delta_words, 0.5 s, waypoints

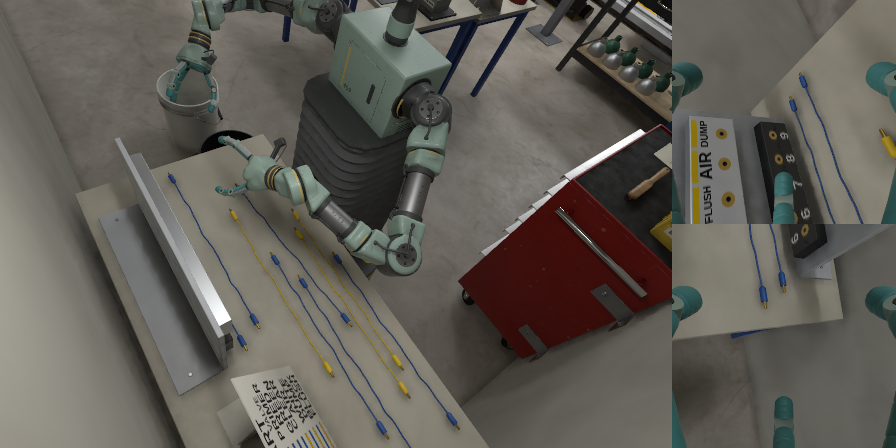R -270 817 899, -16 64 -76, -97 -23 1, 126, tips 0 -71 147, 62 35 147, -62 35 147. L -103 802 667, -69 48 54, 73 44 53, 126, tips 0 71 147, 61 -35 147, -61 -35 147. Base. Camera 1018, 17 83 54, 98 -20 0

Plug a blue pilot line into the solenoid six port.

R left 1 close 33t500513500i482490500m518490500 L left 122 down 27 away 6 tipnear 3 ccw 10 tipright 4 close 32t500487500i482510500m518511500 B500500500
